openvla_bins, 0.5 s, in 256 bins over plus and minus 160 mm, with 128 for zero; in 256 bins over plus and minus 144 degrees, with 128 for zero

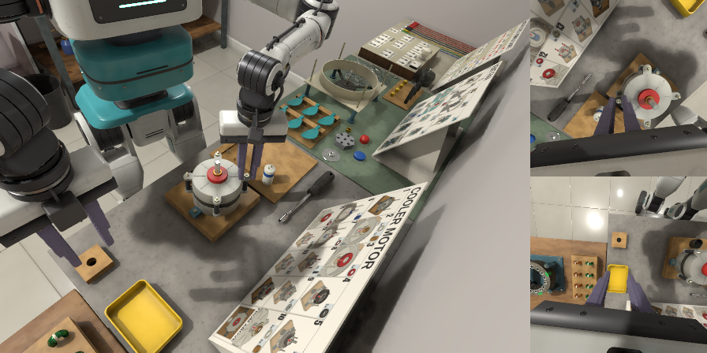R -268 107 458, -13 63 76, 69 -50 53, 39. L -42 -9 696, -13 63 77, -98 4 -20, 16. Base. Camera 654, 13 -63 -76

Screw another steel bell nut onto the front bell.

128 128 128 128 128 128 79 128 128 128 135 93 86 32 128 128 128
